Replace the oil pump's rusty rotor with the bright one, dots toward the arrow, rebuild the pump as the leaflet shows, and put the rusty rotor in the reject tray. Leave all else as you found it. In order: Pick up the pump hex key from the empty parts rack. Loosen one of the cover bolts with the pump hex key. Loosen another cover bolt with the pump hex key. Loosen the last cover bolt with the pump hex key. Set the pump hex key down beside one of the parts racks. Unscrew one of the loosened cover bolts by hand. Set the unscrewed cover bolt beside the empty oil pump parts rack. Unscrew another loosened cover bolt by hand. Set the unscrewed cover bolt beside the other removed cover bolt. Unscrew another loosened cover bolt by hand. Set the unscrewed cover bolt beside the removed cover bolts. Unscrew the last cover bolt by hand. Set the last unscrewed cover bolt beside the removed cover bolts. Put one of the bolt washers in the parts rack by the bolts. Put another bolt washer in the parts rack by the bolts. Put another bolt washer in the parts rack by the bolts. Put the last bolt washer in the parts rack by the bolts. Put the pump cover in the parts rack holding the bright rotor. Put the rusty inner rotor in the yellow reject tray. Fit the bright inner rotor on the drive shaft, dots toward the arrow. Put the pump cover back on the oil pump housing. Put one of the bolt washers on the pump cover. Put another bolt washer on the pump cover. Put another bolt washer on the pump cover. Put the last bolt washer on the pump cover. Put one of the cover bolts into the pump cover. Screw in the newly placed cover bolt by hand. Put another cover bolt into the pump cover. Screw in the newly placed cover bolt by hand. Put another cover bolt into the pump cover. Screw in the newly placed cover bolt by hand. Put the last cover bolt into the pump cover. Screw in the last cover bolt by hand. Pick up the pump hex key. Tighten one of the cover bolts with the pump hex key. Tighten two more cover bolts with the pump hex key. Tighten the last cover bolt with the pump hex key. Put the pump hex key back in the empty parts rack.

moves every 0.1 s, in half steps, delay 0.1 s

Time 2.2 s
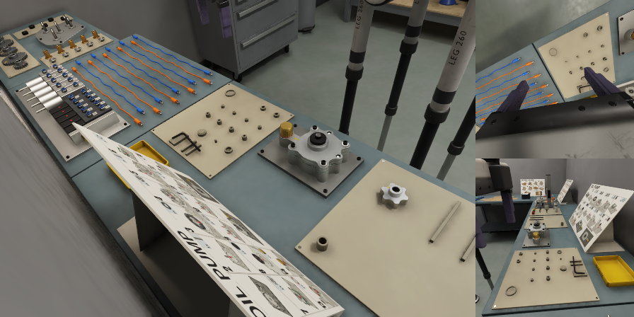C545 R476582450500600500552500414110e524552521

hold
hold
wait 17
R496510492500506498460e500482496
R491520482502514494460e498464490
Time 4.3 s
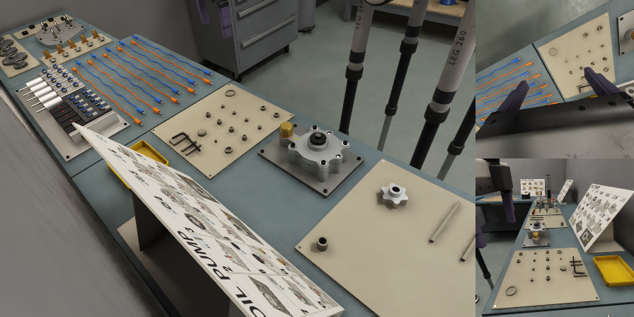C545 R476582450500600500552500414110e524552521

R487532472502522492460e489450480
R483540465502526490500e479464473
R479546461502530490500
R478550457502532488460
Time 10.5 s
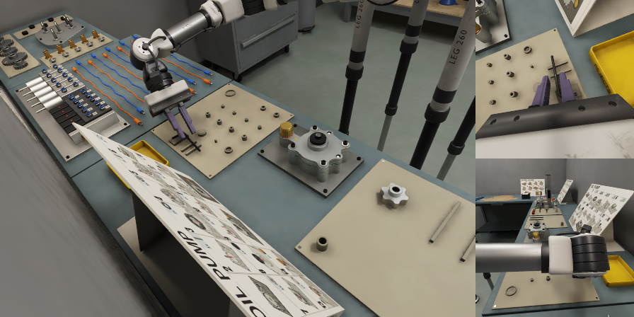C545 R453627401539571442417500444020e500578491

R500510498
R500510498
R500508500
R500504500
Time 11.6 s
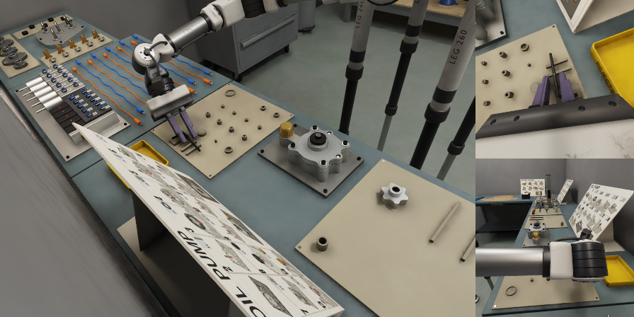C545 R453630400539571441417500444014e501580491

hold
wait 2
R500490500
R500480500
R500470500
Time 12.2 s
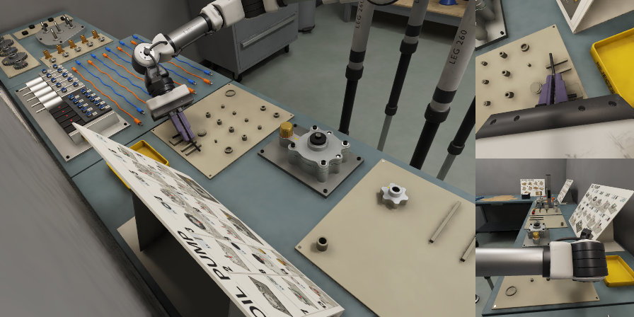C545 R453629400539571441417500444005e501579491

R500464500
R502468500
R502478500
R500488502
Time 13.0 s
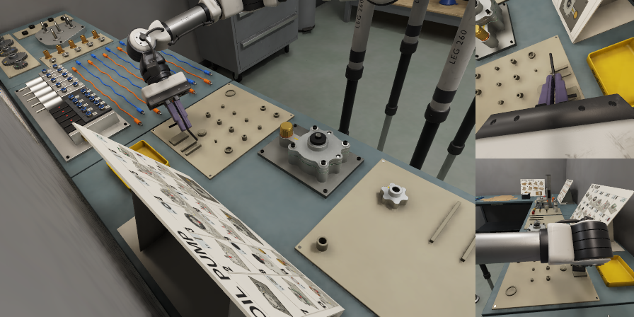C545 R453621401539571441417500444005e500575492

R502496508510496508500
R504492512516494513500
R507488516523492517500
R507486518525492521500
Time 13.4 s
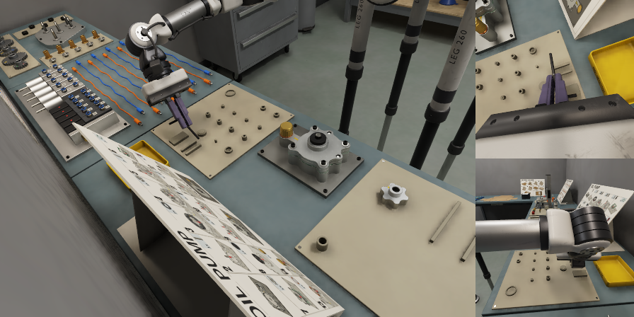C545 R454620402535579450419499441005e500571493

R505484518525492521500
R505484520525492521500
R505484520527490521500
R505484520527490521500
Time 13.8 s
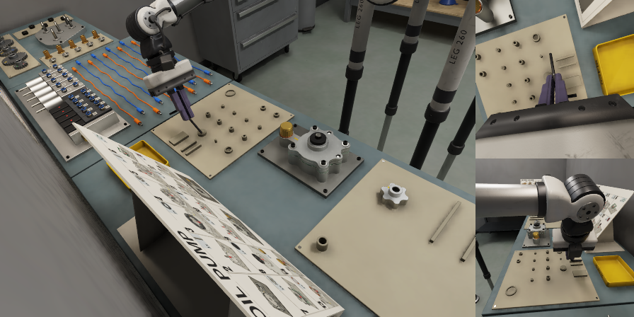C545 R455616407524592468423498436005e500560494

R505484518525492521500
R503484518525492521500
R503484520525490521500
R507488520525490521500e510446492
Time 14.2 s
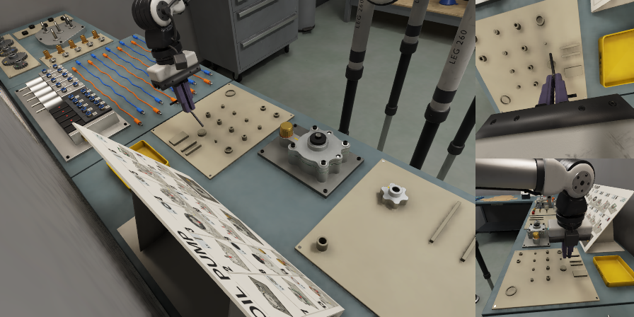C545 R456613411510599488428499430005e501549493

R509494520523490523500
R509496520521490525500
R509498520521490525500
R511500522521490525500e508478504
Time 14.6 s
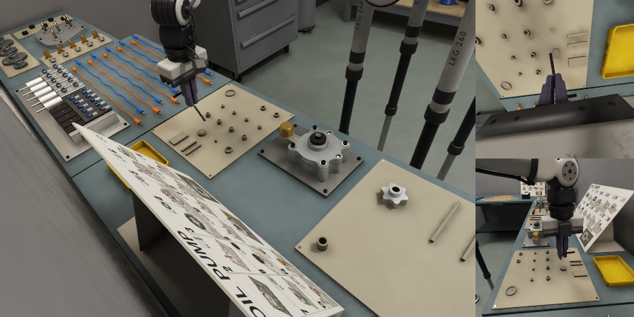C545 R457612415492600505434498425005e503538491

R511498520519490525500e504498508
R509498520519490525500e502506510
R507498520521488525500e500506506
R509496520521488525500e502498502
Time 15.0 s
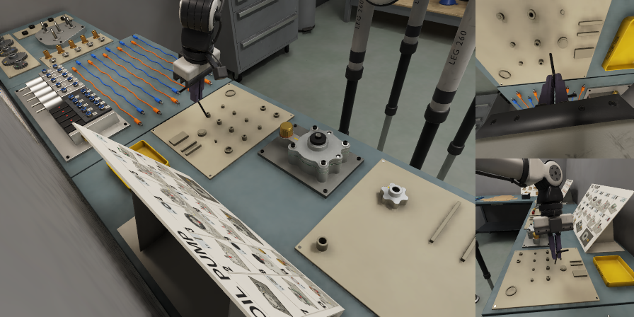C545 R460611420472594518441498420005e505536493

R511498520521490525500e502500500
R509498520521490527500e498506500
R507498518519490527500
R507502516517492523500
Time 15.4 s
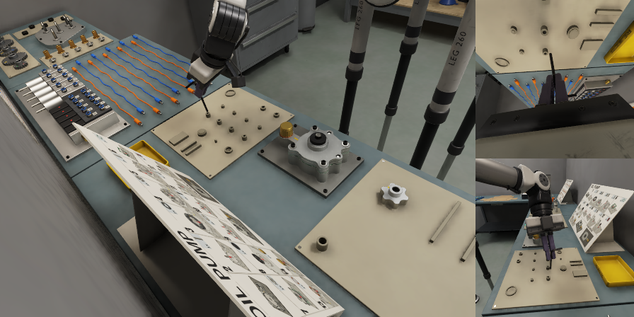C545 R461611424452583528448499415005e505537493

R506508512515494521500
R502508508511496518500
R502506506506498512500
R502502504504498506500
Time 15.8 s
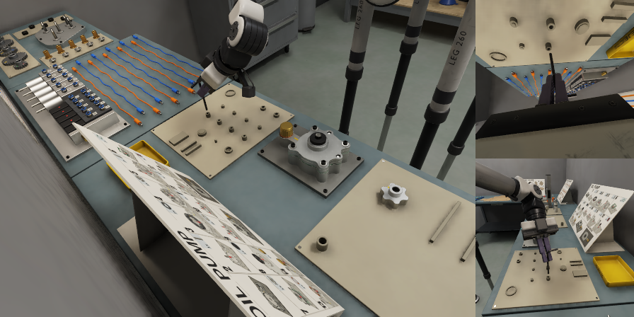C545 R462612426439572534451500413005e504535490

hold
hold
R498502500
R500506500
R500510500
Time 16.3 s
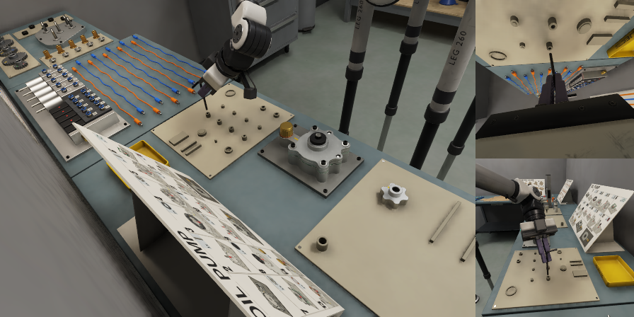C545 R462612427438571534452500412005e504534490

R500510500
R502508500
R502508500
R500506500
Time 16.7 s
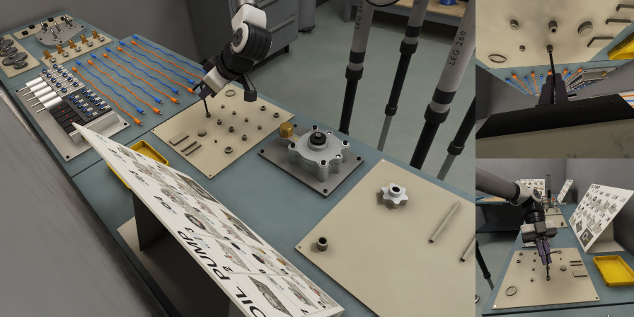C545 R463614427438571534452500412005e503536489

R500506500
R500506500
R500504500
R500504502
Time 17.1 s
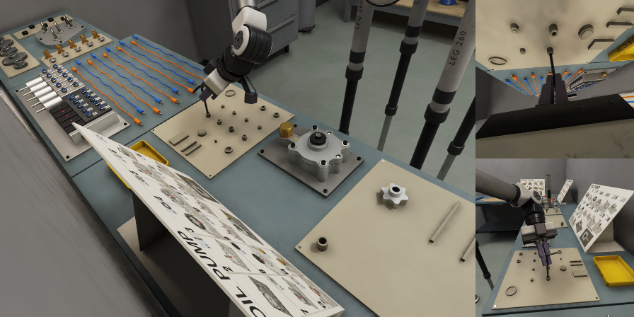C545 R463616427438571534452500412005e503536489

R500504502
R500504500
R500504500
hold
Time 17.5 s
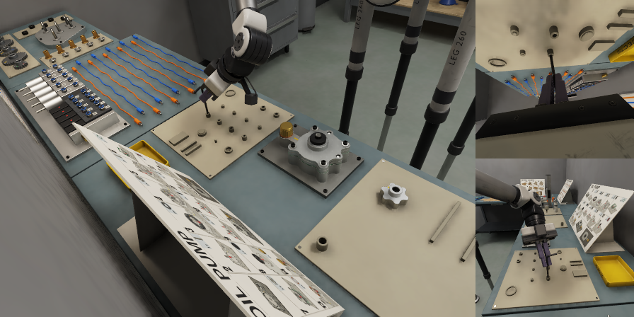C545 R463617427438571534452500412005e502537489

R502504500
R502504500
R500506500
R500506500
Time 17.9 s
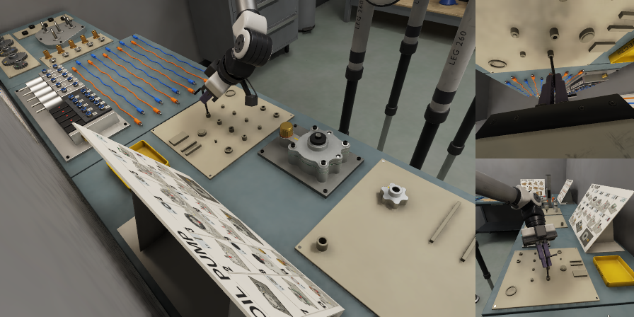C545 R463617427438571534452500412005e502537489

R500504500
R500502500
R500502500
R500502500
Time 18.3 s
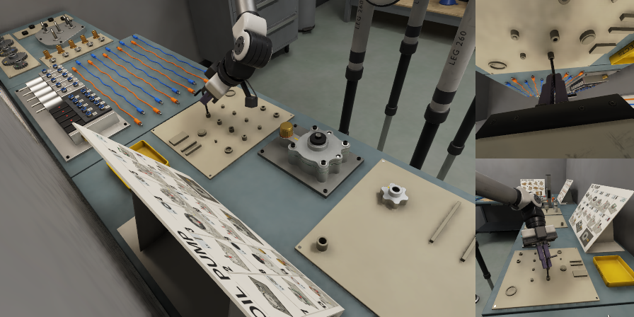C545 R463618426438571534452500412005e502538488

R500502500
hold
hold
R500502500500500500521
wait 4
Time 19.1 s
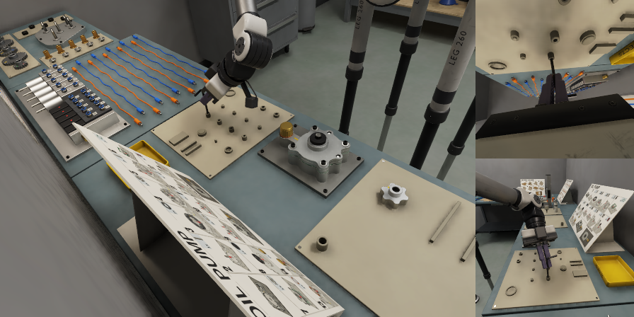C545 R463619427438571534452500412009e502538488

hold
hold
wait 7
R512486494
R524472487e502492496
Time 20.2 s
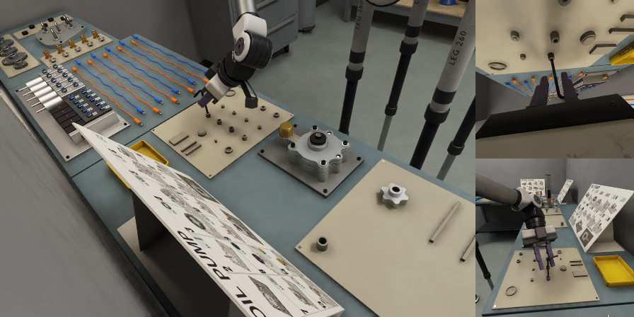C545 R463619426438571534452500412026e502538488

R531462485498504498500
R529456485496510494500
R518458491494518490500
R506464500489524486500
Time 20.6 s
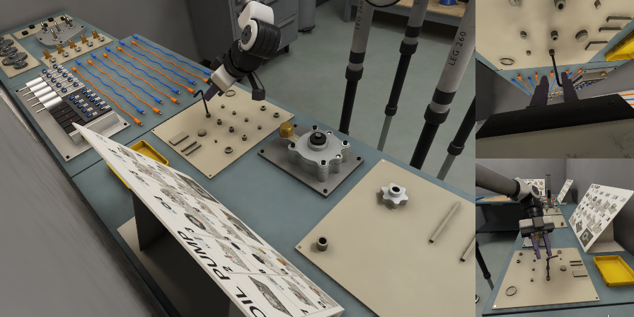C545 R468611423440572535449500414026e502535487

R500472504487526484500
R498478504487528486500
R496490504488530490500
R496500506486530497500
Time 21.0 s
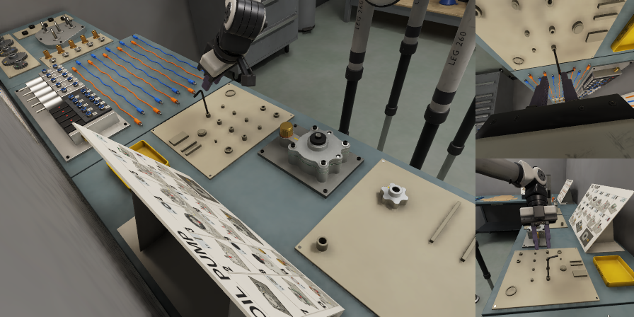C545 R469604424455581538434499425026e503534489

R496502506484530499500
R496500504484530497500
R496502502486530497500
R494502502486530499500
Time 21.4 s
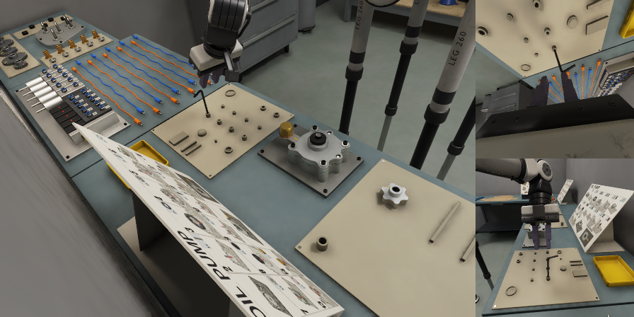C545 R468604425467587537418493443026e503537491

R494502502484530499500
R494502502484530497500
R494502502486530497500e498522512
R496502502486530497500
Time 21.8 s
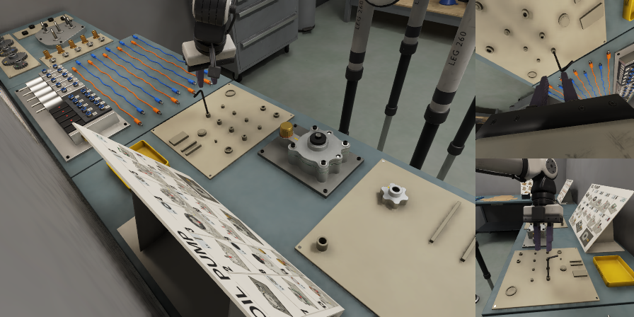C545 R467605425477591534407490464026e503540493

R496502502484530499500
R496500502484530499500
R494500502484528497500
R494502500486528497500
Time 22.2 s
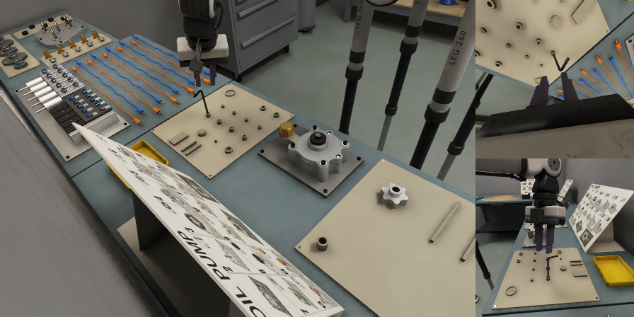C545 R466605426486595527401489488026e504544495

R494502500486530499500
R494500500484530499500
R494500502484530497500
R494500500486530497500
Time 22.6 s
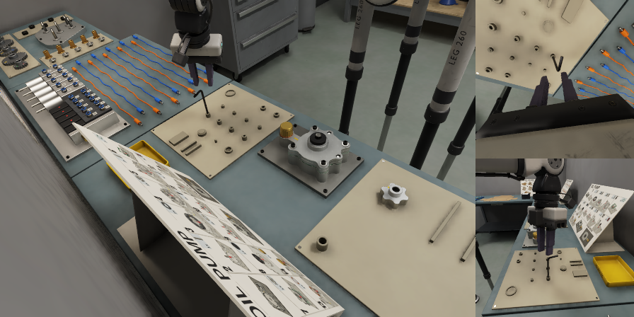C545 R465605426493598518401491511026e505547498

R492500500486530497500
R492500500484530497500
R494500500486528499500
R494498500488524498500
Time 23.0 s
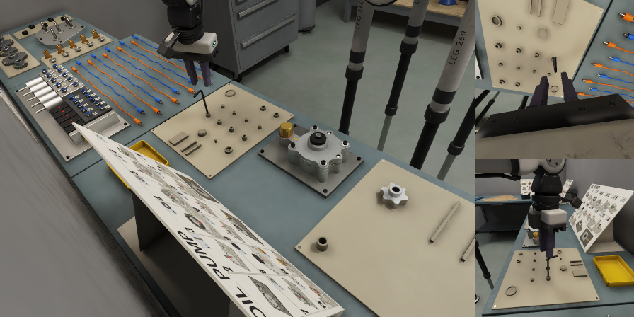C545 R463605426499600508406496534026e506550502

R496498500490518498500
R498500500494512498500
R500502500498506500500
hold
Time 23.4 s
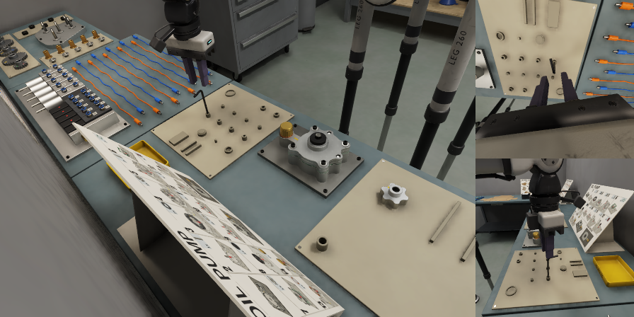C545 R462605426500600501412500548026e507552504

R500500500
hold
R500500500500500500492
R500508500
R500520500
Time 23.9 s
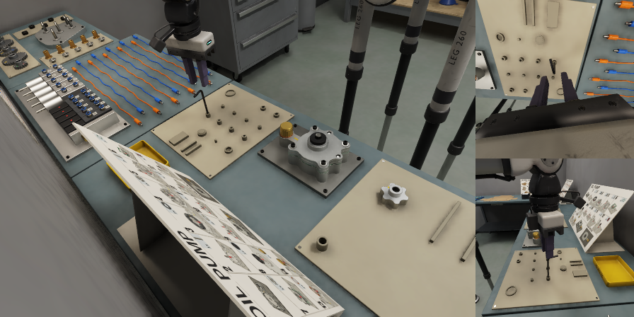C545 R462605426500600501412500548026e507552504

R500532500500500498500
R500538500502500498500
R500538500
R502536500502500498500
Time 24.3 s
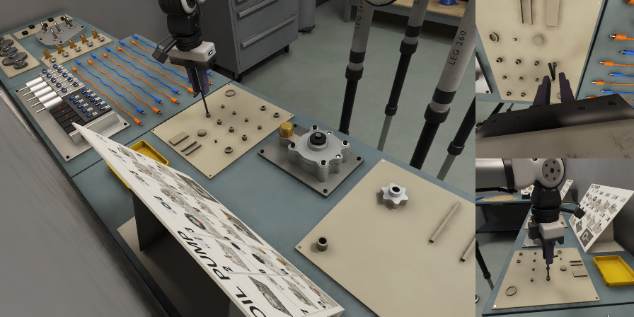C545 R462612426501600501412500548018e507555504

R502528500
R500520500
hold
R500502500
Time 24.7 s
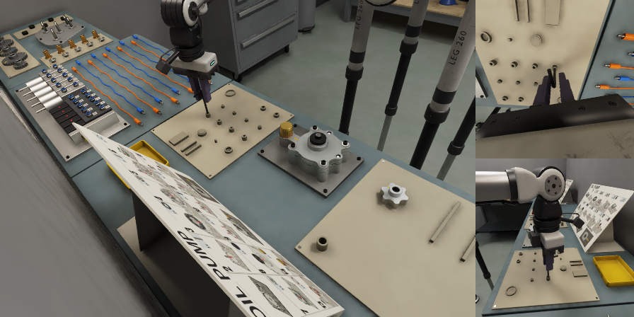C545 R463618426502600502412501548018e506558503

hold
hold
R500500500500500500482
hold
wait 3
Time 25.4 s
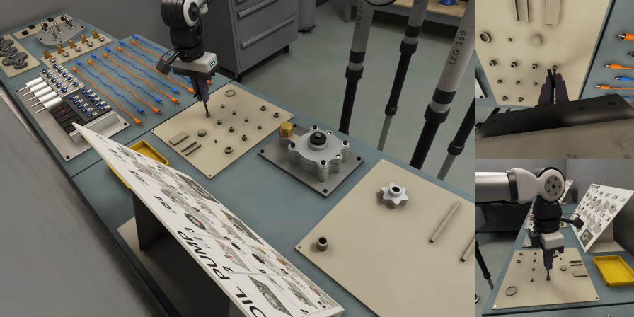C545 R463618426502600502412501548005e506558503

hold
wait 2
R500482498
R504464496
R517452483
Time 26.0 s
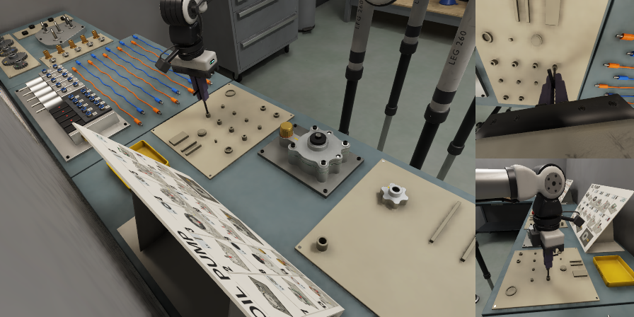C545 R463615426502600502412501548005e506557503

R533450469e496482490
R544454456498500500500
R554458450498500500500
R558458448498500502500
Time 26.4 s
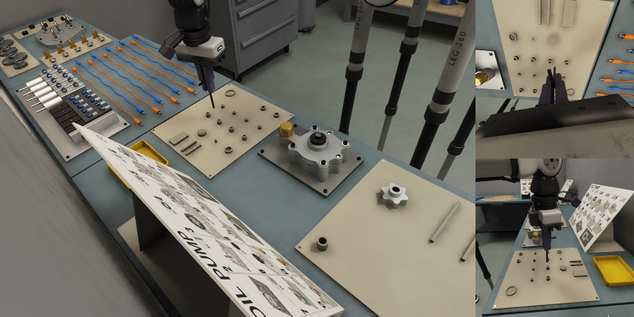C545 R470605418501600501412501548005e506553501

R558458448
R560466446498500500500
R562476444
R564488438
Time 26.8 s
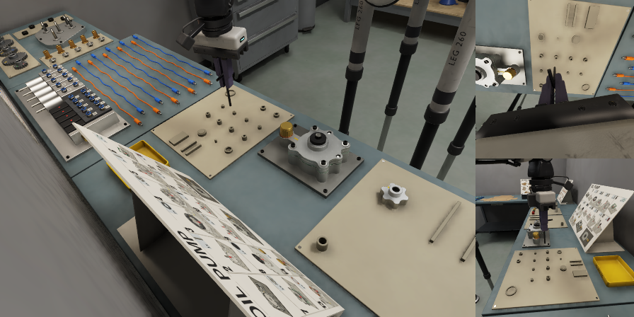C545 R484597407500600500412500548005e503547496

R566498436
R566506436
R564510438
R564510436
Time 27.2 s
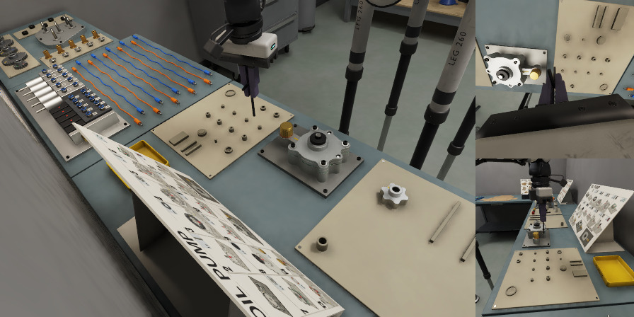C545 R498597393500600500412500548005e499544485

R564508436e480498433
R558506442
R550504450
R539502461
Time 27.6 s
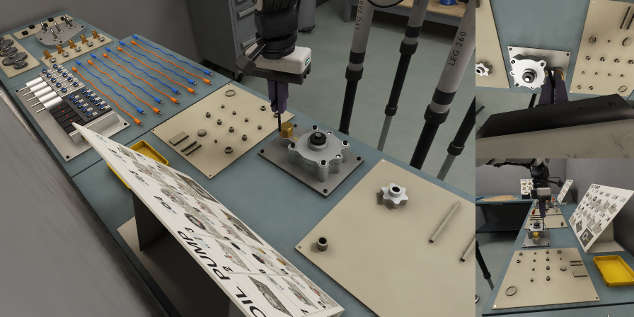C545 R511598380500600500412500548005e494542470

R527502473
R516502487
hold
R500500500
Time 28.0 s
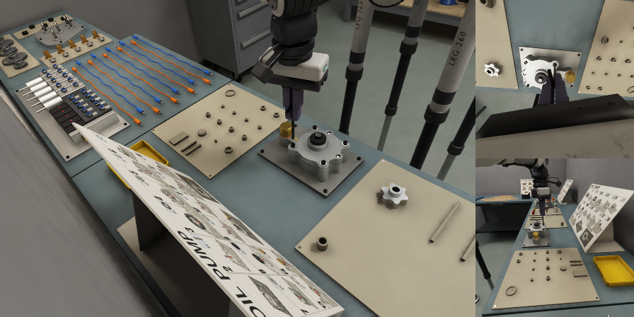C545 R516599375500600500413500548005e493541462

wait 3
R500502500
R500506500
R500512500
R498514500
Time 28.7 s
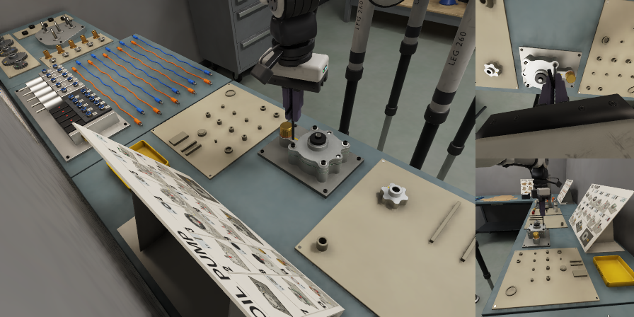C545 R516599375500600500412500548005e493542462

R498512500
R500508502
hold
hold
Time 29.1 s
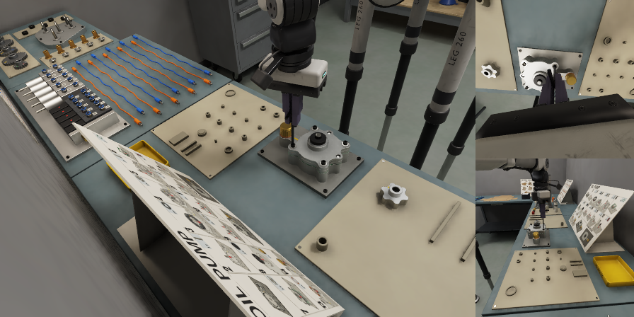C545 R516602375500600500412500548005e493543463

hold
R500500500500498500500
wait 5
R500498500
hold
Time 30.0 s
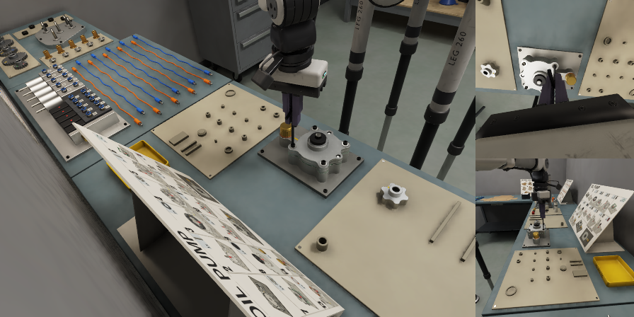C545 R516602375500600500412500548005e493543463

R498498500
hold
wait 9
R500502500
hold
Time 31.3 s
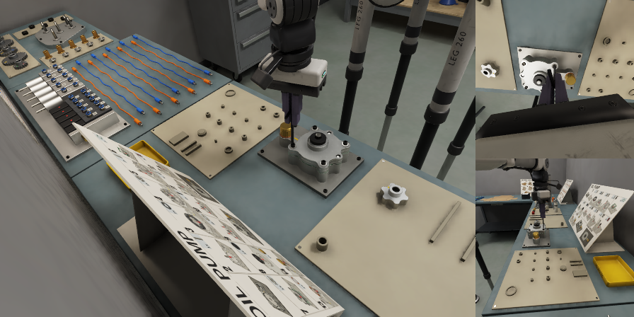C545 R516602375500600500412500548005e493543463

R500504500
hold
R500504500
hold
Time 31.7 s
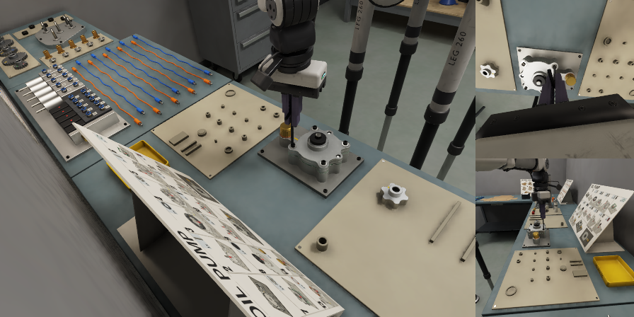C545 R516602375500600500412500548005e493543463

R502502500
R502502500
R500504500
hold
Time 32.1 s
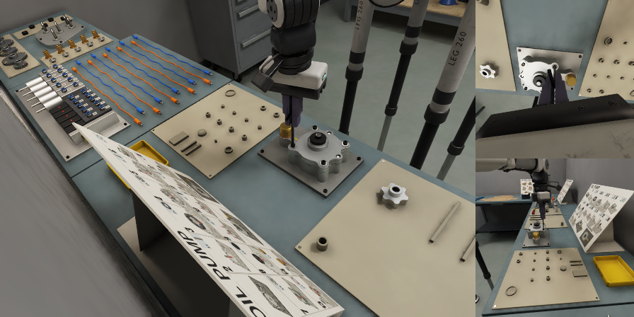C545 R516603375500600500412500548005e493543463

R500504500
R500500500
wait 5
R500502500
R500504500
hold
hold
R498504500
R498504498
hold
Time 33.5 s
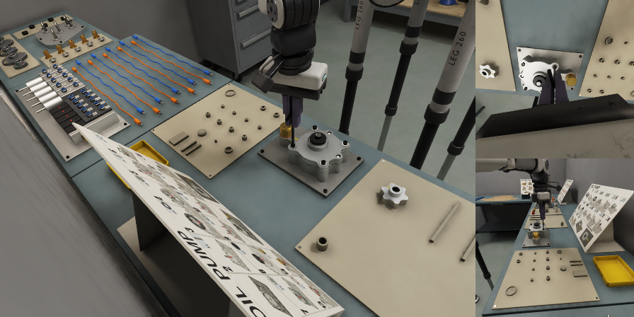C545 R516603375501600500412501548005e493543463

hold
hold
R500504500
hold
hold
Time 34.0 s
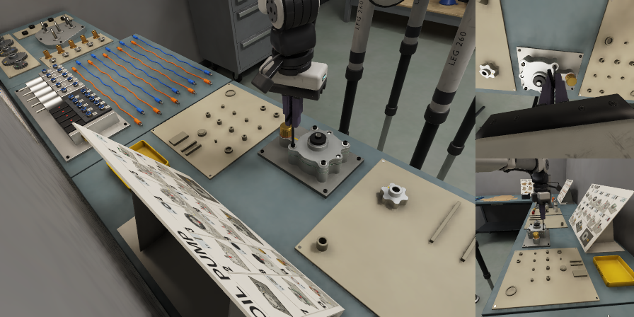C545 R516603375501600500412500548005e493543462

hold
R500504502
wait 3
R500504500
hold
hold
R498504500
